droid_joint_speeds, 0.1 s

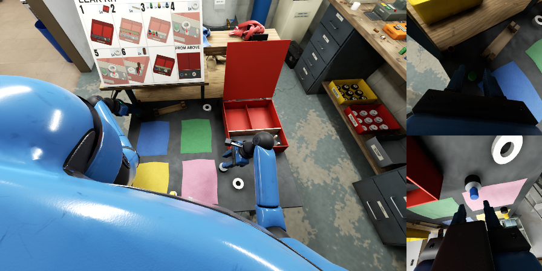R joints -26 7 101 31 -106 100, 389 57 97, -21 45 -87, -91 -42 0, 42. L joints 62 24 73 38 -85 107, 457 627 92, 63 -13 -77, -21 -98 0, 42. Torso joints 716. Base. Head 26 60. Camera 90 29 825, 45 22 -87, 44 -90 0

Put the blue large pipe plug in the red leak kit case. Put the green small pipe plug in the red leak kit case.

[-0.03, -0.06, -0.17, -0.03, 0.21, -0.10, 0.59, 0.02, -0.02, -0.16, 0.02, 0.13, -0.13, 0.60, 0.000, 0.000, 0.000, 0.00, 0.00, 0.00]
